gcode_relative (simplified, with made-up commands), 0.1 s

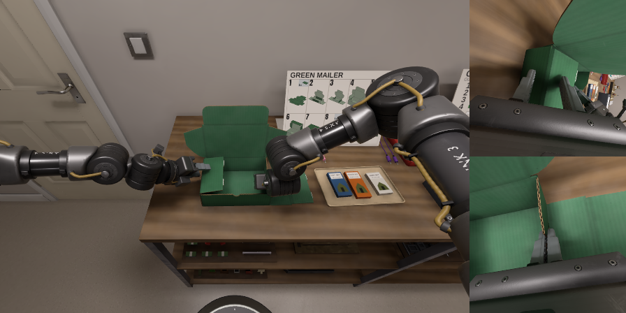R 536 -112 33, 57 3 -82, 6 -100 0, 2. L 542 114 83, 51 -57 -65, 2 -74 67, 43. Base. Head 0 49. Camera 127 0 627, 66 0 -75, 0 -100 0

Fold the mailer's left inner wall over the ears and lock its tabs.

T1 G91 G1 X0.0 Y0.0 Z0.0 A0.0 B0.0 C0.0 S0.3
T2 G91 G1 X0.7 Y-3.0 Z-0.5 A3.4 B-0.1 C-0.1 S43.3
